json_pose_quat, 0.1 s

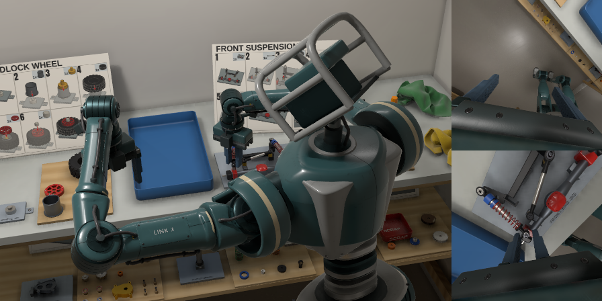R 504 -96 66, 0 0 -100, -94 -34 0, 24. L 339 372 308, 0 0 -100, 0 -100 0, 110. Base. Camera -733 849 1213, 65 -49 -58, -61 -79 -3
{"right": {"position": [0.504, -0.096, 0.066], "rotation": [0.001, 0.817, -0.576, 0.001], "gripper": 0.024}, "left": {"position": [0.339, 0.372, 0.308], "rotation": [0.001, 1.000, 0.001, 0.000], "gripper": 0.110}, "base": [0.000, 0.000, 0.000]}

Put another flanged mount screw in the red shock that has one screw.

{"right": {"position": [0.504, -0.096, 0.067], "rotation": [0.001, 0.817, -0.576, 0.000]}}
